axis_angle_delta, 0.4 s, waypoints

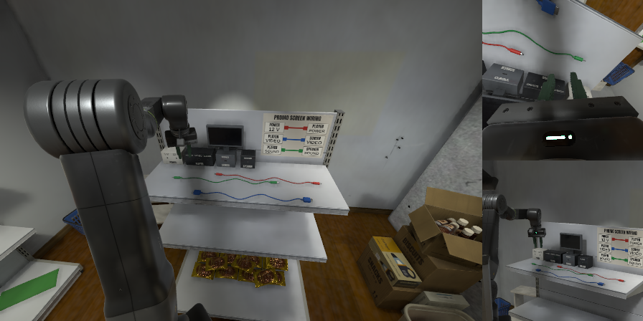R 542 -321 149, 27 -10 -96, 36 93 0, 29. Base. Camera -102 -61 524, 63 -57 -53, -67 -74 0

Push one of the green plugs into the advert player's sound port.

position: 1.0 -0.3 -0.5; rotation: -0.46 -0.71 -0.53 1.8
